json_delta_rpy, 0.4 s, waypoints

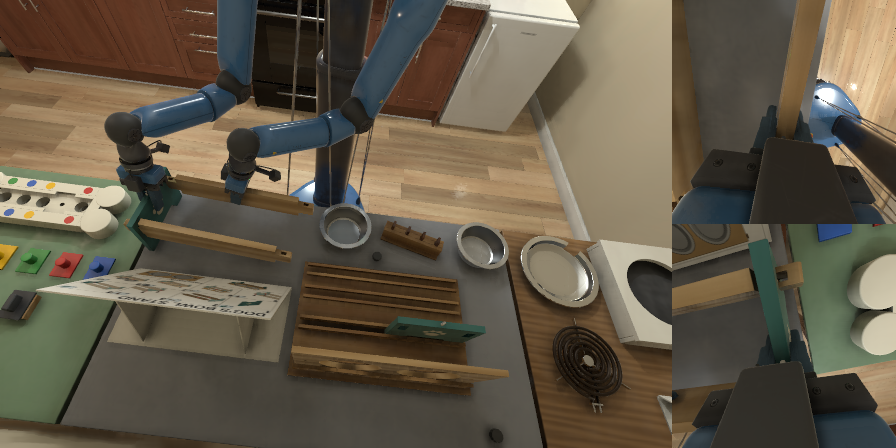R 526 -361 99, 25 1 -97, 12 -99 2, 20. L 425 -161 94, 2 -26 -97, -99 -10 0, 22. Base. Camera 871 198 833, -51 -7 -86, -26 96 8

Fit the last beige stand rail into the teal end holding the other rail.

{"right": {"position": {"x": -0.3, "y": 0.5, "z": -0.4}, "rotation": {"roll": 1.0, "pitch": 0.1, "yaw": -0.1}, "grip": 0.00}, "left": {"position": {"x": 1.7, "y": -15.1, "z": 1.5}, "rotation": {"roll": 0.0, "pitch": 0.0, "yaw": 0.5}, "grip": 0.00}, "base": {"forward": 0.1, "left": 0.0, "turn_left": 0.0}}
